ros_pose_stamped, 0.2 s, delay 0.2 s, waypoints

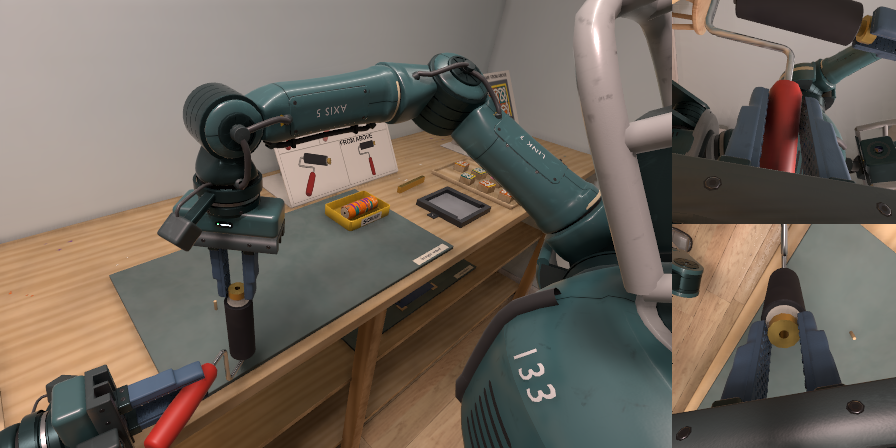R 439 54 975, 0 2 -100, 86 50 1, 22. L 418 147 904, -41 -91 1, 3 0 100, 24. Base. Camera 160 284 1301, 44 -72 -54, -82 -56 7
right_pose: {position: {x: 0.4387, y: 0.0544, z: 0.9746}, orientation: {x: -0.498, y: -0.867, z: -0.008, w: 0.005}}
right_gripper: {position: 0.0218}
left_pose: {position: {x: 0.4183, y: 0.1471, z: 0.9037}, orientation: {x: 0.689, y: -0.140, z: -0.159, w: 0.693}}
left_gripper: {position: 0.0241}
base: {forward: 0.0000, left: 0.0000, turn_left: 0.000}

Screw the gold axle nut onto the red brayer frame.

right_pose: {position: {x: 0.4387, y: 0.0542, z: 0.9754}, orientation: {x: -0.845, y: -0.535, z: -0.011, w: 0.008}}
right_gripper: {position: 0.0113}
left_pose: {position: {x: 0.4184, y: 0.1472, z: 0.9045}, orientation: {x: 0.684, y: -0.141, z: -0.159, w: 0.698}}
left_gripper: {position: 0.0087}
base: {forward: -0.0003, left: -0.0002, turn_left: 0.000}
